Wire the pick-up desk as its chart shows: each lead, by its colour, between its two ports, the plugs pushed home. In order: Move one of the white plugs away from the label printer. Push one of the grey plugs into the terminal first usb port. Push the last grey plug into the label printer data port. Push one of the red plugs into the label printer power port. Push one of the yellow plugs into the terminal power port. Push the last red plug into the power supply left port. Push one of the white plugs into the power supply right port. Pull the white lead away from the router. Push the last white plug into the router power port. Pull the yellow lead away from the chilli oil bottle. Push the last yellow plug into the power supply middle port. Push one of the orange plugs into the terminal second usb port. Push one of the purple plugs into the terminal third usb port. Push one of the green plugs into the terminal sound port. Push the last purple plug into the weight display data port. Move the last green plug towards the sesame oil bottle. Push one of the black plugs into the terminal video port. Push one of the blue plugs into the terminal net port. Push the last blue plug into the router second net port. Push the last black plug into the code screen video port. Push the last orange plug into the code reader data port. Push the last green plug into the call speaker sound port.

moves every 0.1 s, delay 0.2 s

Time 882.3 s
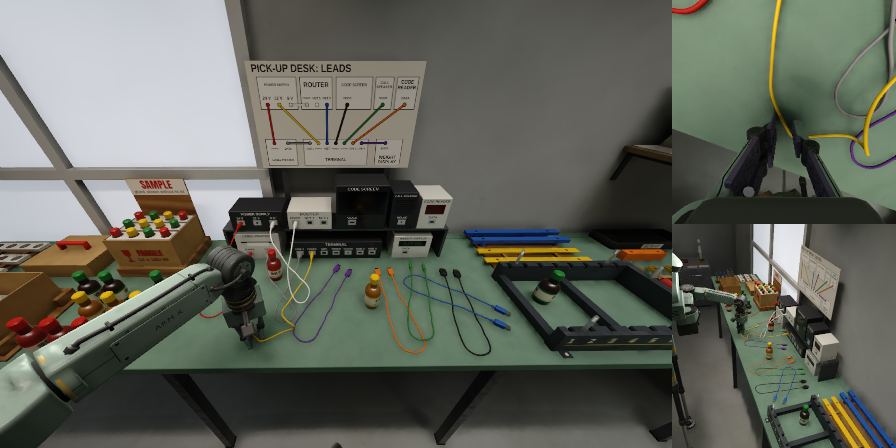C533 R447640332500600500590500543020e410572250 E500533

R494472513502500502500
R488477526503499505500e504484517
R484486536504499507500e505486525
R483495540505499508500e505492527
R481498543505498509500e506495530
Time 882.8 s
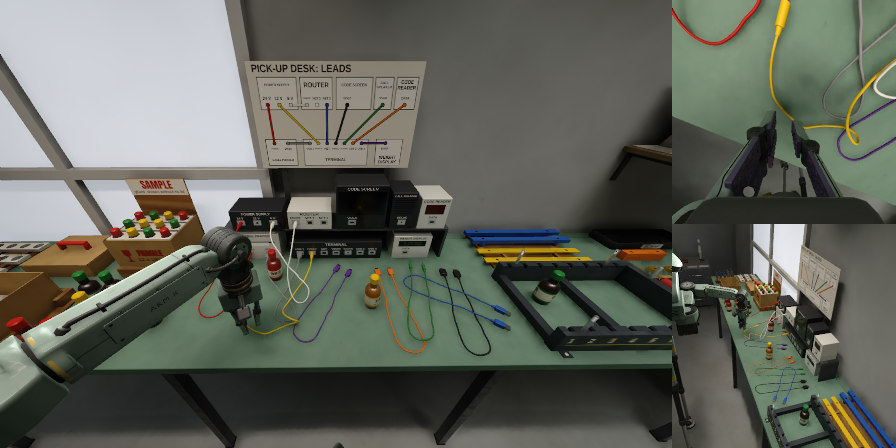C533 R444629338496600502590502544020e411567253 E500533

R482499542505497509500e507496529
R484498537505498508500e507497525
R487499528504499506500e505498517
R492499516503499504500
hold
